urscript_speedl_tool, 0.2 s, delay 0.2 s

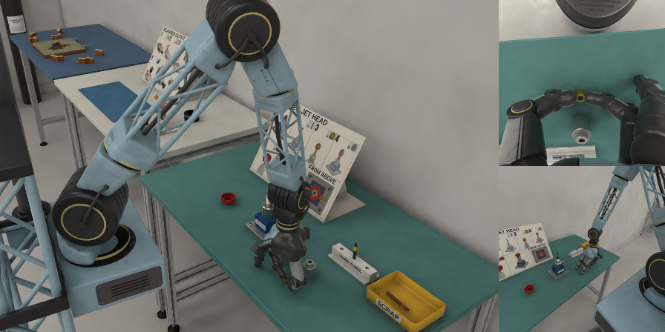R 96 918 1032, 0 100 1, -45 -1 89, 13, tips 0 -21 158, 30 97 175, 0 15 160, -30 99 174. Camera 1734, 0 48 88, 100 0 0

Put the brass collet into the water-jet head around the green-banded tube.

speedl(in_tool([0.004, 0.004, -0.048, 0.00, 0.00, 0.00]), a=5)
rq_move(255)
set_thumb([0.000, 0.000, 0.000])
set_index([0.000, 0.000, 0.000])
set_middle([0.000, 0.000, 0.000])
set_ring([0.000, 0.000, 0.000])
